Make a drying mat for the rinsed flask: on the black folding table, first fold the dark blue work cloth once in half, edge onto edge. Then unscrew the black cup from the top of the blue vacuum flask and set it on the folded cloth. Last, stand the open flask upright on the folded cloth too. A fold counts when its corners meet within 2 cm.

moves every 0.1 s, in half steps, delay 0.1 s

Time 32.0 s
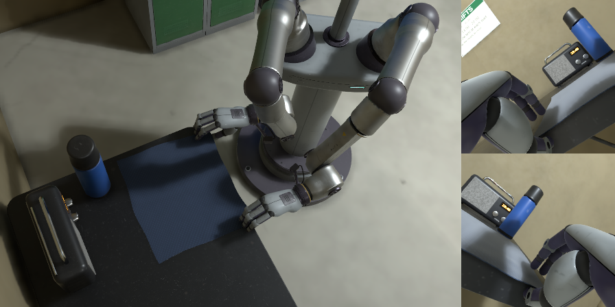C563 R502848439431571485431429485026t517531637i524573638m506573638r486576634 L535847372437571467563571532032t517473637i525425638m506425638r486424634

R502496502t500505500i499494500m500494500r500494500 L502496502i500505500m500505500r500505500
R502496502t500506500i499494500m500494500r500494500 L504496502t500496500i500505500r500505500
R502496502t500506500i499494500m500494500r500494500 L504496502t499496500i500505500m500505500r500505500
R504494502t500501500i499494500m500494500r500494500 L504496502t499496500i500505500m500505500r500505500
R504494502i499494500m500494500r500494500 L502496502t500496500i500505500r500505500
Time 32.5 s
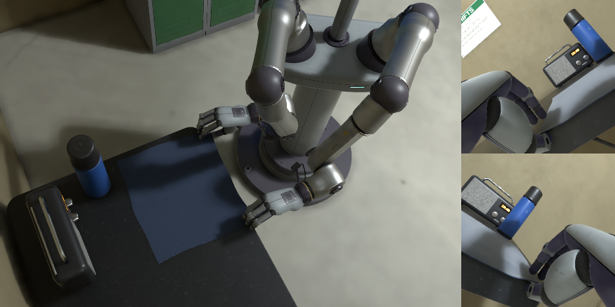C563 R503847440431571485431429485010t517537638i524564638m506564638r487567634 L536845372437571467563571532020t517468637i524432638m506432638r487432634

Rt500499499i499494499m500494499r500494500 L502496502t500496500i500505500m500505500r500505500
Ri499494500m500494500r500494500 Lt500495500i500505500m500505500r500505500
Ri499494500m500495500r500494500 Lt500495500i500505500m500505500r500505500
Ri500495499m500495500r501494500 Lt500495500i500505500m500505500r500505500
Rt500503499i500497499m500499499r501494500 Lt500495500i500505500m500505500r500505500
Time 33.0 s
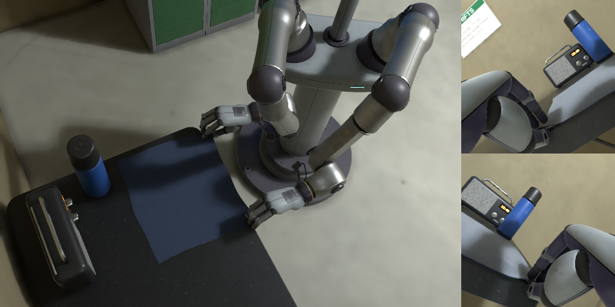C563 R503846440431571485431429485002t517537637i523555638m505556638r488558634 L537845373437571467563571532006t517462637i523440638m506439638r487439634

Rt501512497i499494497m500498498 Lt500495500i500505500m500505500r500505500
Rt501519494i499490496m500496497 Lt500495500i500505499m500505500r500505500
Rt502520493i499488495 Lt500494500i500505499m500505500r500504500
Lt500493500r500503500
Lt500491497i499506498m500503498
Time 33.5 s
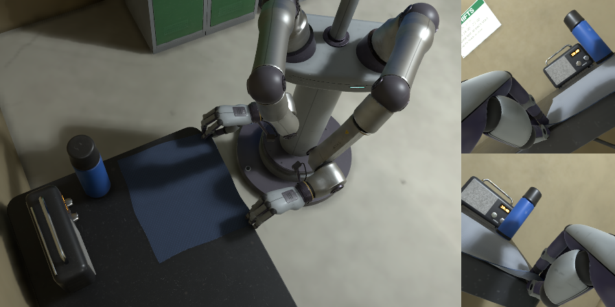C563 R503846440431571485431429485000t517540636i523555638m506554636r488553634 L537845373437571467563571532000t517459638i523443639m505445639r488446634

Rt502518494 Lt501482494i499512496m500506497
Lt502475490i499516493m500509495
Ri499487495m500496499
Rt502519493
Ri499486494m500495498
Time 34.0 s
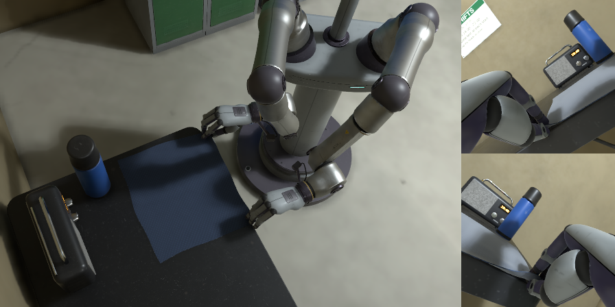C563 R503846440431571485431429485000t517540636i523555638m506553637r488553634 L537845373437571467563571532000t517457638i523444638m505446638r488447634

hold
hold
hold
R509486505 L508484503
R521468510 L519468510
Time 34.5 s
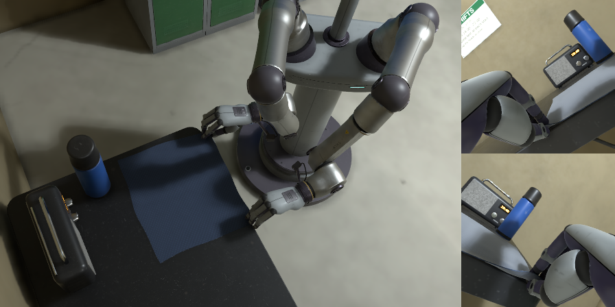C563 R504845440431571485431429485000t517540636i523555638m506553637r488553634 L537844373437571467563571532000t517457638i523444638m505446638r488447634

R530452515 L530452515
R536442519 L536442519
R540438520 L540436520
R540438520 L540436520
R538436521 L540436518
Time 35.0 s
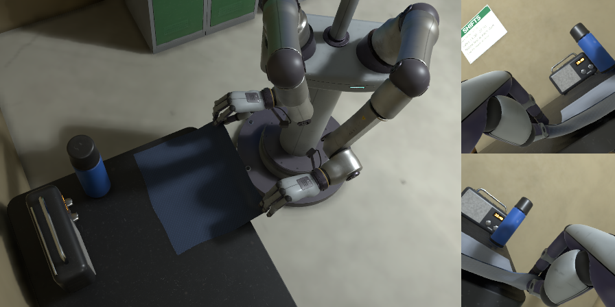C563 R514830445431571485431429485000t517540636i523555638m506553637r488553634 L547828378437570467563571532000t517457638i523444638m506446638r488447634

R538438519 L538440519
R532448517 L532448517
R523464512 L523464512
R513480507 L513480507
hold
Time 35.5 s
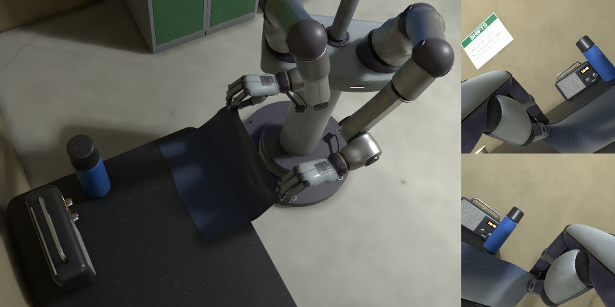C563 R521817449431571485431429485000t517541636i523555638m506553637r488553634 L555816382437571467563571532000t517457638i523444638m505446638r488447634

hold
hold
hold
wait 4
R488502495 L486502495
R473504488 L469504487
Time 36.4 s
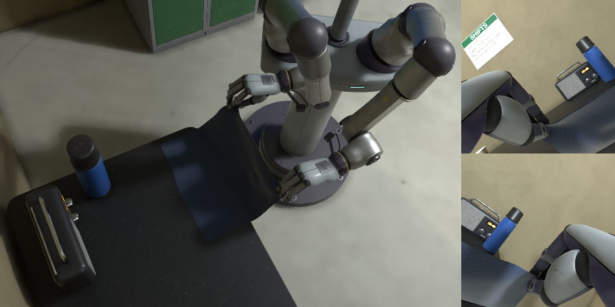C563 R520818448431570485431429485000t517541636i523555638m506553637r488553634 L553816381437571467563571532000t517457638i523444638m505446638r488447634

R452506482 L448506479
R433510474 L431512470
R423520469 L421518467
R425528467 L425526465
R426536464 L424534463
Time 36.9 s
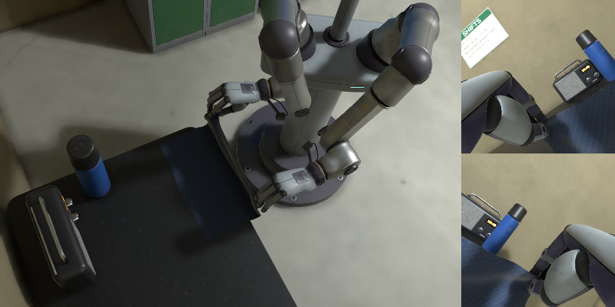C563 R503822441431571486431429485000t517540636i523555638m505553637r488553634 L535820374437571468563571532000t517457638i523444638m506446638r488447634

R431540466 L428540464
R441542471 L439544469
R452542476 L449544474
R470532483 L466534481
R483520489 L481524488
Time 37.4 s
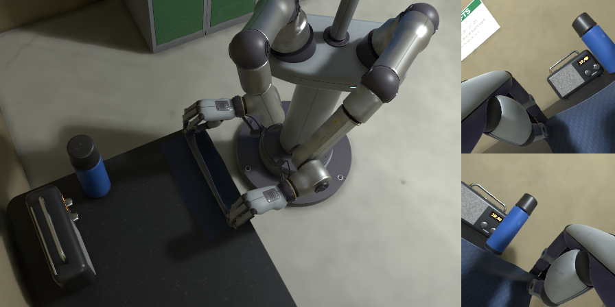C563 R488833434431571485431429485000t517540636i523555638m506553637r488553634 L520831366437571468563571532000t517457638i523444638m506446638r488447634

R494508497 L493510495
hold
R500500500
L500500500
R498502500
R494506497 L496506496
R489512493 L489512495
